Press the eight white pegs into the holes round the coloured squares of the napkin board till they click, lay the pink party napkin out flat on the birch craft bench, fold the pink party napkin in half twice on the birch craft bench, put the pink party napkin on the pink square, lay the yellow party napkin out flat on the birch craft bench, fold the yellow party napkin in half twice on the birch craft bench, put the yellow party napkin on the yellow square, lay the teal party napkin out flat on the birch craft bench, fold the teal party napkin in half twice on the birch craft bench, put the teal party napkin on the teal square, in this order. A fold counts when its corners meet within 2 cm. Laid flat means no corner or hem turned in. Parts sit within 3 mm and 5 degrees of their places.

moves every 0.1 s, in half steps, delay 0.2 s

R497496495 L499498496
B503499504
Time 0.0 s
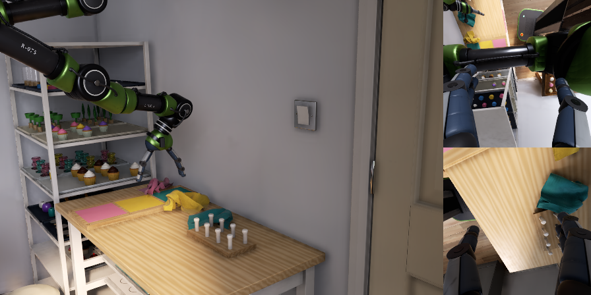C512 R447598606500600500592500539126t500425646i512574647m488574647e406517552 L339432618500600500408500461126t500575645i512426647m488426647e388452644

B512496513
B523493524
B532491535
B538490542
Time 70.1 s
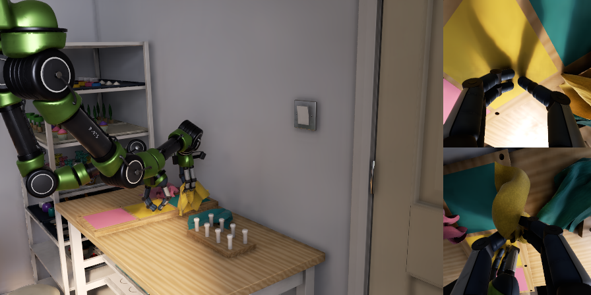C512 R465625653506600504548500412000t500495645i512507646m488505647e425582563 L436642649500600500599500484005t500510641i512488643m488488643e344602609

hold
L493530496t500487494i500511497m500511497
L495532497
L495534497m500511497
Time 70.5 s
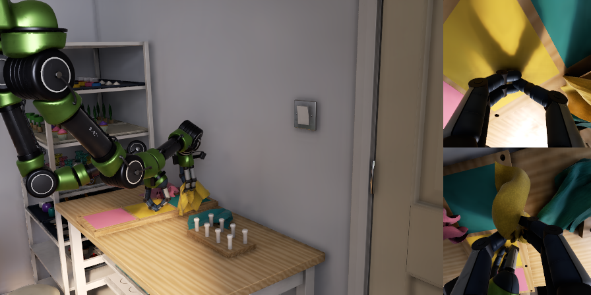C512 R465624653506600504548501412000t500495645i512507646m488505647e425582562 L436644649500600500599500485000t500502636i512498639m488498639e344602609

L495536497t500511509i500492508m500492508
hold
Lt500510508
Lt500508507i500495506m500495506
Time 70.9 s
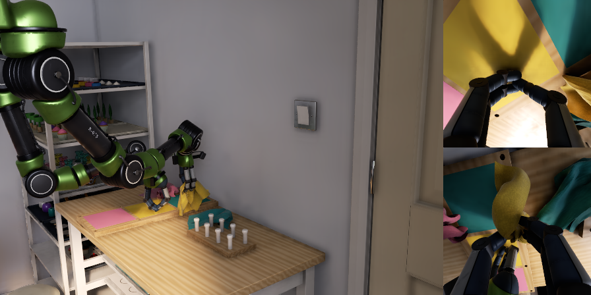C512 R465625652506600504548501412000t500495645i512507647m488505647e425582562 L436643649501600500599499485000t500501637i512498639m488498639e344602609

Lt500506506
L492540498i500496505m500496505
L490540498t500505505i500497504m500497504
L490540498t500504505i500498504
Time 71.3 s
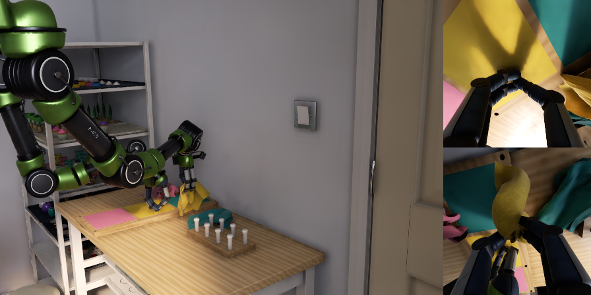C512 R465625652506600504548501412000t500495645i512507647m488505647e425582562 L436643649501600500599499484000t500502641i512497642m488497642e344601609

Lm500498504
Lt500504504
Lt500500501i500500501m500500501
Lt500488493i500510496m500510496
Lt500478484i500519490m500518490
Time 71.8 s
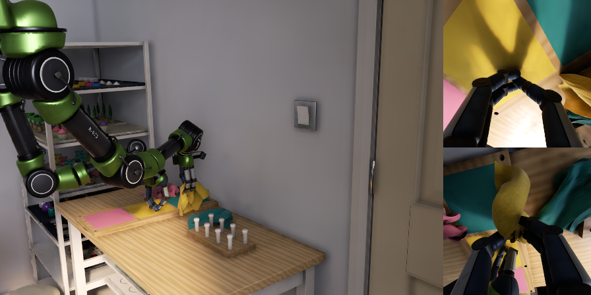C512 R465625652506600504548501412000t500495645i512507647m488505647e425582562 L436642649501600500599499484000t500501642i512497644m488497644e344602609

L490540498t500476483i500520489m500520489
L493536496i500519490m500519490
Lt500481487i500517492m500516492
L493532496t500484490i500513495m500513495
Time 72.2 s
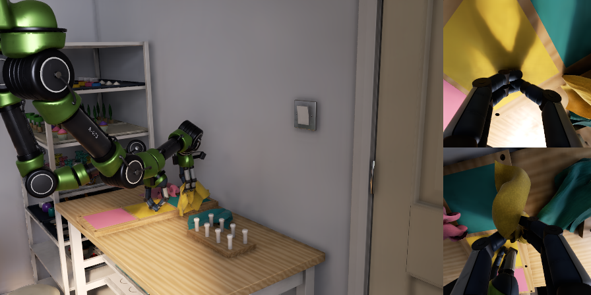C512 R465625653506600504548501412000t500495645i512507647m488505647e425582562 L436643649501600500599499485000t500496638i512502640m488502640e344602609

L491532496i500511496m500511496
L491534496
hold
L493536496
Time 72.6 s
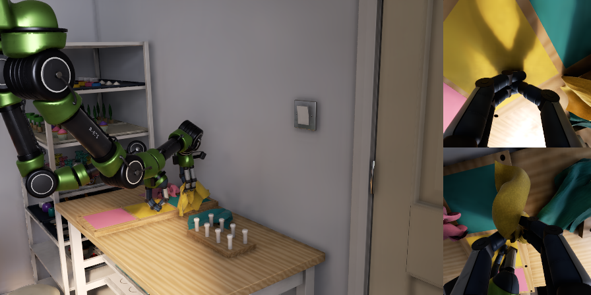C512 R465625653506600504548501412000t500495645i512507647m488505647e425582562 L436644649501600500599499485000t500493636i512505639m488505639e344602609

hold
R496484499
R496482499
R496480499
R494478499
R494476499
R494476501
R494474501
R494472501
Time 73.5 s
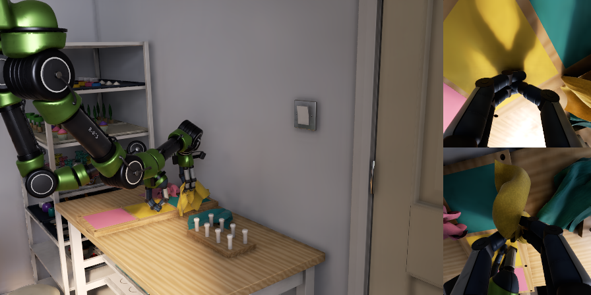C512 R465624652506600504548501412000t500495645i512507647m488505647e425582562 L436644648501600500599499484000t500493636i512505639m488505639e344602609

R494472499
R494470499
R494470501
R492468500
R491468502
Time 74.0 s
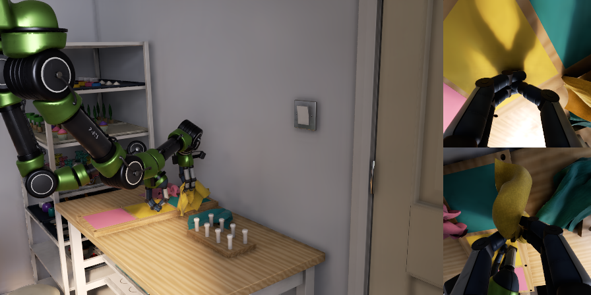C512 R465624652506600504548500412000t500495645i512507647m488505647e425582562 L436644648501600500599499484000t500492636i512505638m488505638e344602609

R491466502
hold
R492466500 Lt500487492
R491464502
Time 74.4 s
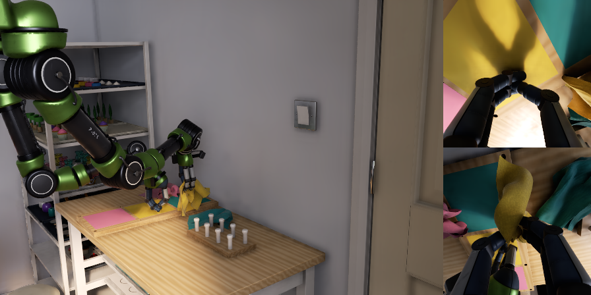C512 R464623652506600504548500412000t500495645i512507647m488505647e424582562 L436644648501600500599499484000t500492636i512505638m488505638e343602609

R491464502
R491462502 Li500510496
R491462502
R491462502
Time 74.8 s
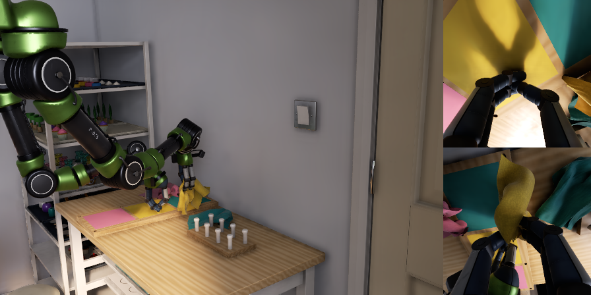C512 R464623652506600504548500412000t500494645i512507647m488505647e424583562 L436644648501600500599499484000t500492636i512505638m488505638e343602609

R493462503
R493464503
R494466501
hold
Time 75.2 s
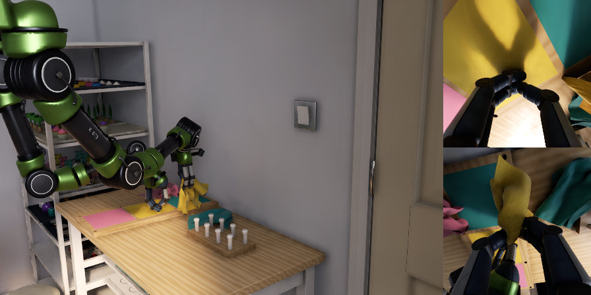C512 R464621652506600504548500412000t500494645i512506646m488506648e424583562 L436644648501600500599499484000t500492636i512505638m488505638e343602609

R493464503
R493464503
R491462502
R491462502t500532477m500474484
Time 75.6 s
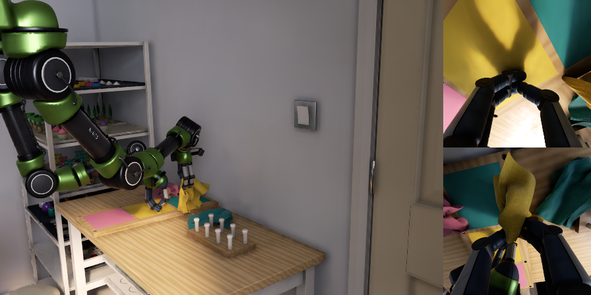C512 R464621651506600504548500412000t500494645i512506646m488506647e424583562 L436644648501600500599499484000t500492636i512505638m488505638e343602609

R491460502i500474485 L490536500
R491458504
R498492500500500500500
hold
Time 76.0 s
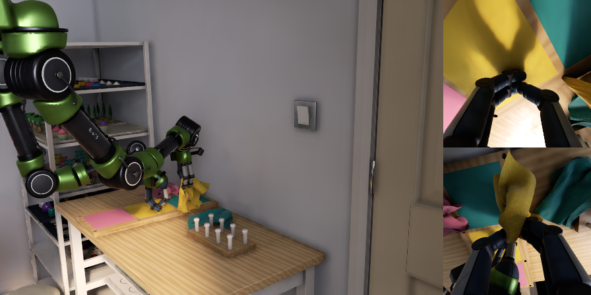C512 R463621651506600503548500412000t500494645i512506646m488505647e424583562 L436644648501600500599499484000t500492636i512506638m488505638e343602609

R498490498
hold
hold
hold
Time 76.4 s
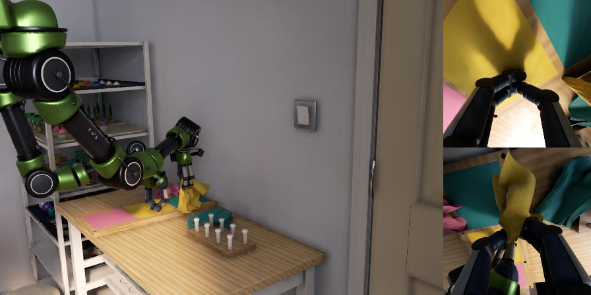C512 R463622651506600503548500412000t500494645i512506646m488505647e424583562 L436644648501600500599499484000t500492636i512506638m488506638e343602609

hold
hold
hold
hold
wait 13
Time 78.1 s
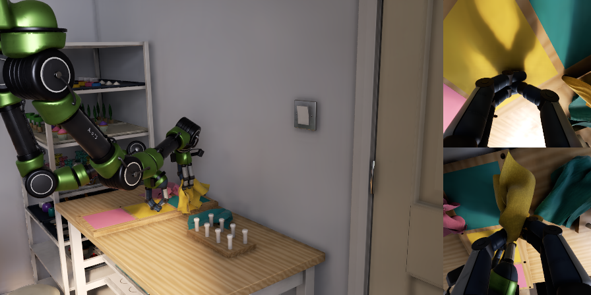C512 R463622651506600503548500412000t500494645i512506646m488505647e424583562 L436644648501600500599499484000t500492636i512506638m488506638e344602609

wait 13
R498488500
R498494498
R499502496502500502500
R499508494
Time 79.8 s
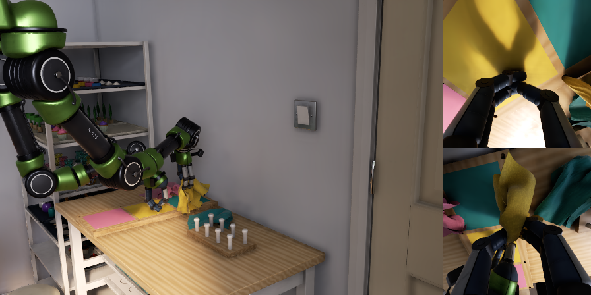C512 R463622651506600503548500412000t500494645i512506646m488505647e424583562 L436644648501600500599499484000t500491636i512506638m488506638e344602609

R501510494502500502500
R501512496 Lm500509497
L494536501
L494538501
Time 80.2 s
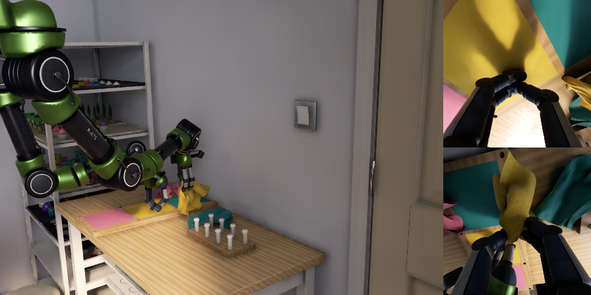C512 R464623650506600504548501412000t500495645i512506646m488505647e424583561 L436644648501600500599499484000t500491636i512506638m488506638e344602609

hold
hold
hold
hold
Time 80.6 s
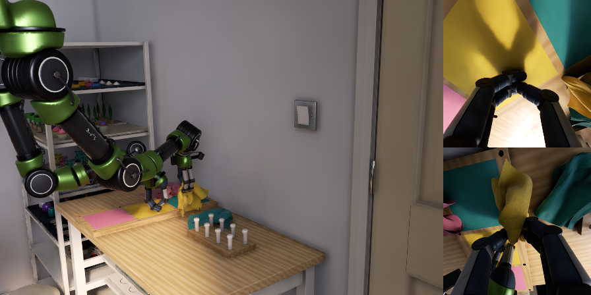C512 R463624650505600505548502412000t500495645i512506646m488505647e424584560 L436644648501600500599499484000t500491635i512506638m488506638e344601609

hold
hold
hold
hold
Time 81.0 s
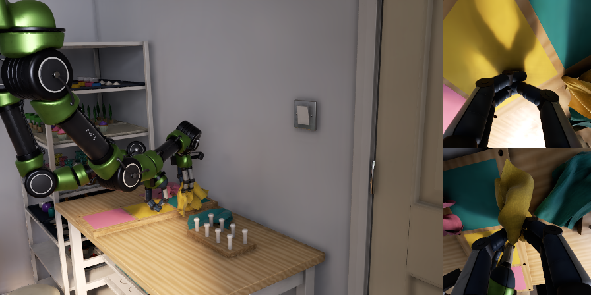C512 R463624650505600505548502412000t500495645i512506646m488505647e424584560 L436644648501600500599499484000t500491635i512506638m488506638e344602609

hold
hold
hold
L499504504
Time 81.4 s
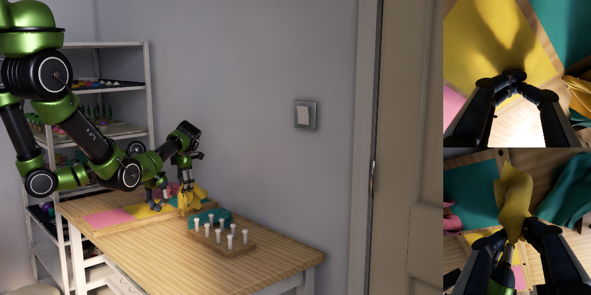C512 R463624650505600505548501412000t500495645i512506646m488505647e424584560 L436644648501600500599499484000t500491635i512506638m488506638e344602609

L496502509499498506500
L498488520
L498470532499496504500t500487491m500510496
L499458545500492502500t500486490i500511495m500511495
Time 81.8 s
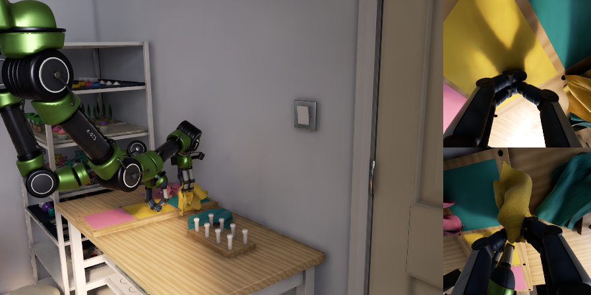C512 R464624650505600504548501412000t500495645i512506646m488505647e424584560 L436644649500600500599500485000t500492637i512506639m488506639e344602610

L503456556500488500500i500512494m500512493
L506462564502486500500t500485490
L507470569502486500500i500512493m500512493
L510472571502486500500t500485489
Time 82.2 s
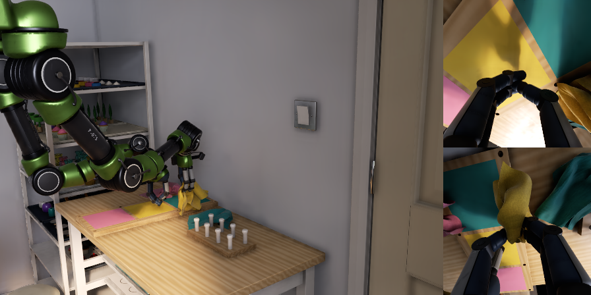C512 R464624650505600504548501412000t500495645i512506646m488505647e424584560 L436638656499600499599501489000t500492637i512506641m488506641e348600613

L513474570500486500500t500486490
L513474570500486500500t500487491i500511494m500511494
L511474567500488500500
L511474569502488500500t500487492i500510495m500510495
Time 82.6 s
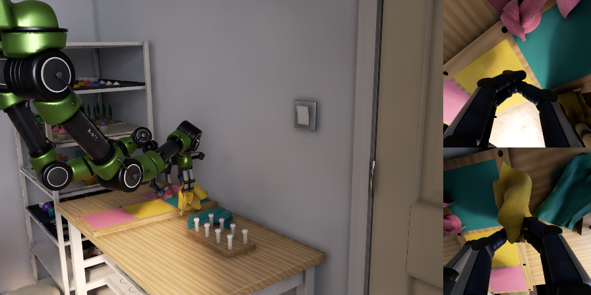C512 R464624650505600504548501412000t500495645i512506646m488505647e424584560 L438634668498600499600502497000t500492638i512506641m488505641e353598619

L509474567502488500500t500490494i500508496m500508496
L509478559502488500500t500493496i500506497m500506497
L505482546500490500500t500498499i500503499m500503499
L502488529t500498499i500502499m500502499
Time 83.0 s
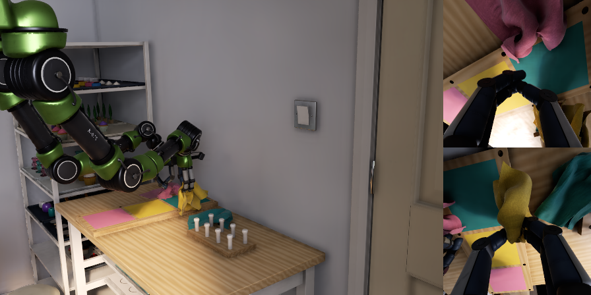C512 R464624650505600504548501412000t500495645i512506646m488505647e424584560 L439630679498600499600502504000t500492639i512505642m488505642e358594626

Lt500498499i500502499m500502499
hold
Li500503499m500503499
hold
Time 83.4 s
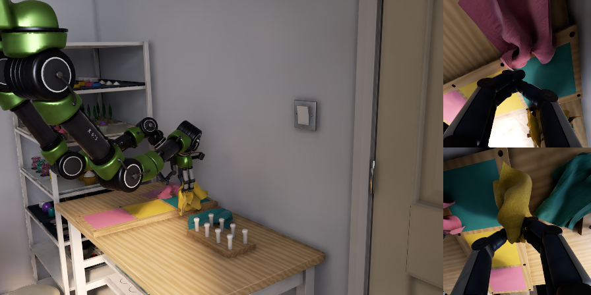C512 R464624650505600504548501412000t500495645i512506646m488505647e424584560 L440627686498600499600502508000t500494639i512504642m488504642e361592629

hold
Lt500499500i500501500m500501500
Lt500501501i500500501m500500501
Lt500503502i500499501m500498501
Lt500508504i500493503m500493503
Lt500530509i500471507m500471507
Lt500549508i500453506m500453506
Lt500563505i500445505m500445505
Lt500555503m500454503
Lt500527497i500472497m500472497
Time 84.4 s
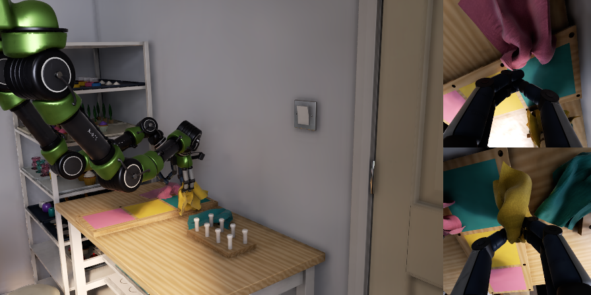C512 R464624650505600504548501412000t500495645i512506646m488505647e424584560 L440627686498600499600502508000t500503643i512495645m488495645e361592629

hold
Lt500504499
hold
hold
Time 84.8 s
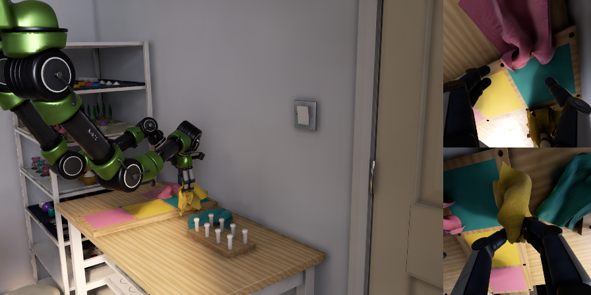C512 R464624650505600504548501412000t500495645i512506646m488505647e424584560 L440627686498600499600502508095t500558646i512446647m488446647e361592629

hold
hold
hold
hold
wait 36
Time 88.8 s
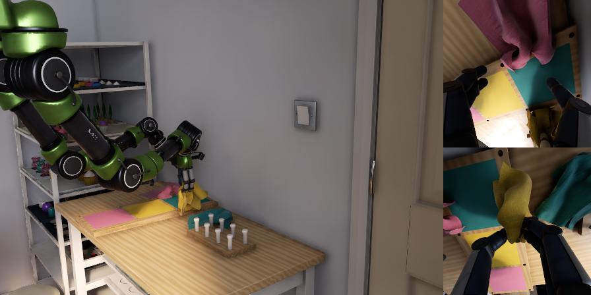C512 R464625650505600504548501412000t500495645i512506646m488505647e424584560 L440627686498600499600502508099t500559646i512443647m488442647e361592629

hold
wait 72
L498498502m500501500
L493498515t500495500i500504500m500505500
L485496536502498498500
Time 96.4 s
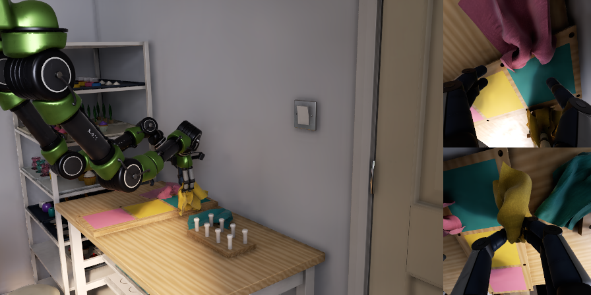C512 R464625650505600504548501412000t500495645i512506646m488505647e424584560 L440627686498600499600502508099t500559646i512443647m488442647e361592629

L477496557502494498500t500499500i500501500m500501500
L471496574502492498500t500491501i500507501m500507501
L467496583500492498500t500499500i500501500m500501500
L467496585500494498500t500491500i500507500m500507500
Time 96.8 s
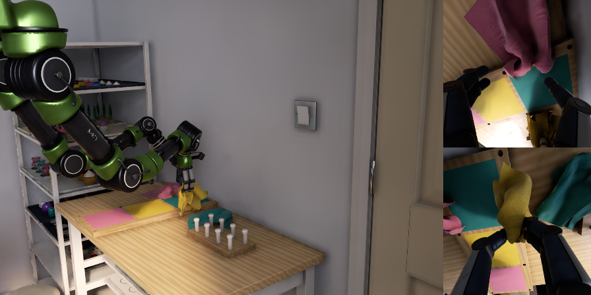C512 R464625650505600504548501412000t500495645i512506646m488505647e424584560 L438627692499600500599501510093t500556646i512445647m488446647e360591631

L471496574500494498500t500503499i500499499m500498499
L477496557
L486498532502496498500
Lt500502500i500498500m500498500
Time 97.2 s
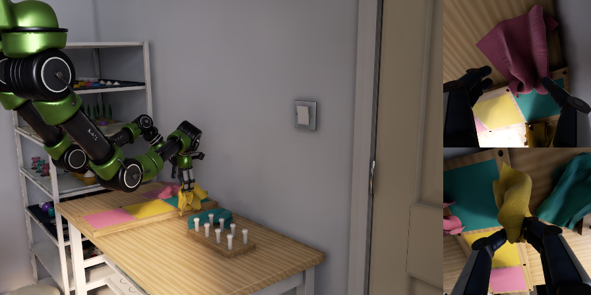C512 R464625650505600504548501412000t500495645i512506646m488505647e424584560 L433627706500600499599500514084t500551646i512450647m488450647e360588638

hold
hold
hold
hold
hold
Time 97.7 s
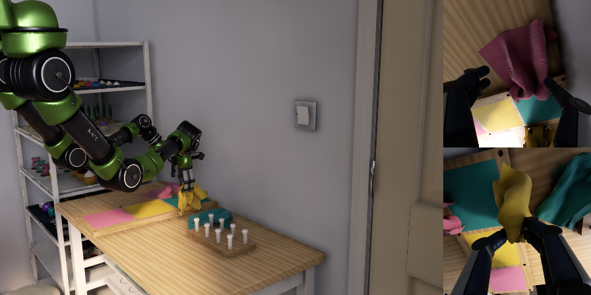C512 R464625650505600504548501412000t500495645i512506646m488505647e424584560 L431627709500600500599500515090t500554645i512447647m488447646e360588640

hold
L498496498
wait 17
L500514498
L502532500
L504552501
L504562503500502500500
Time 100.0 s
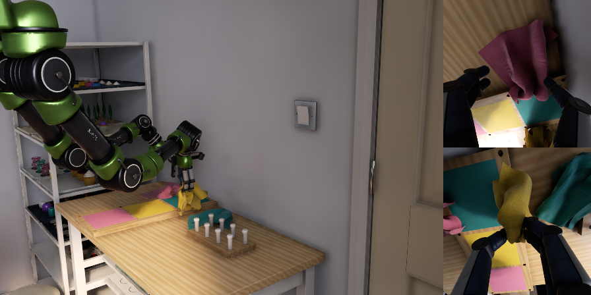C512 R464625650505600504548501412000t500495645i512506646m488505647e424584560 L431628709500600500599500515090t500554645i512447647m488447646e360588640

L504558503
L502546502
L500528500
hold
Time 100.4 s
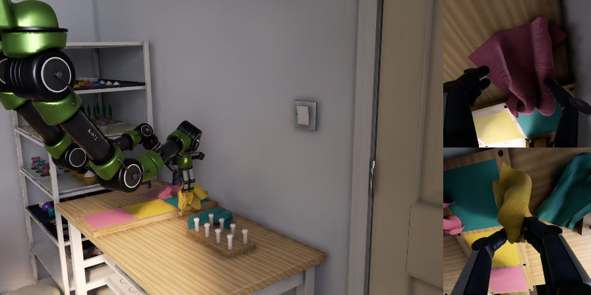C512 R464625650505600504548501412000t500495645i512506646m488505647e424584560 L432638710500600500599500515090t500554645i512447647m488447646e360588640

hold
hold
hold
hold
hold
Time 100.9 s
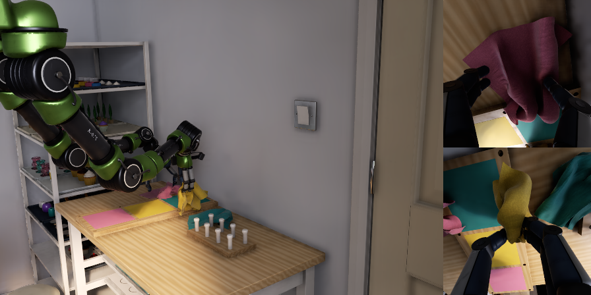C512 R464625650505600504548501412000t500495645i512506646m488505647e424584560 L432641710500600500599500514090t500554645i512447647m488447646e360588640

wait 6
L500502498
L500506498
L501510496
L501512496
L501512496
L500512498500498500500
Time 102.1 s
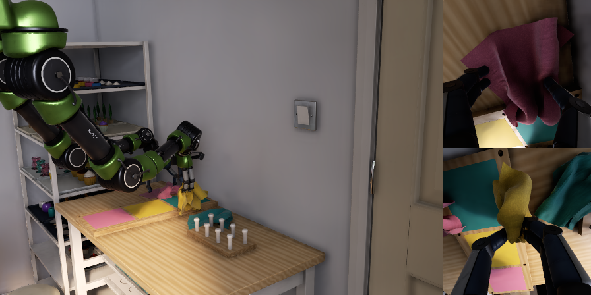C512 R464625650505600504548501412000t500495645i512506646m488505647e424584560 L432642710500600500599500514090t500554645i512447647m488447646e360588640

L500512498
L500514498
L500514498
L500514498
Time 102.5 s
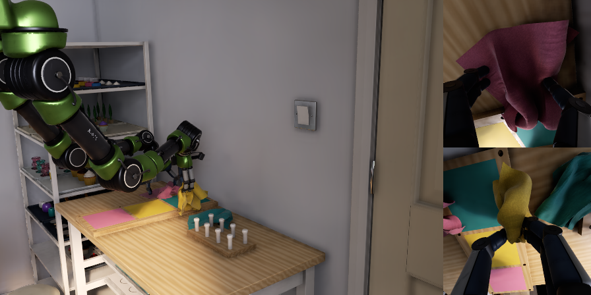C512 R464625650505600504548501412000t500495645i512506646m488505647e424584560 L433645710500600500599500515090t500554645i512447647m488447646e360588640

L500512498
R498492498 L498498498
hold
Li500501500
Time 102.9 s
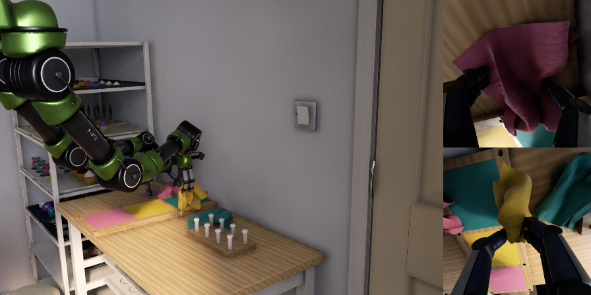C512 R464624650505600504548501412000t500495645i512506646m488505647e424584560 L433646710500600500599500515091t500554645i512446646m488446646e360587641

hold
hold
hold
Lm500501500
R500498498
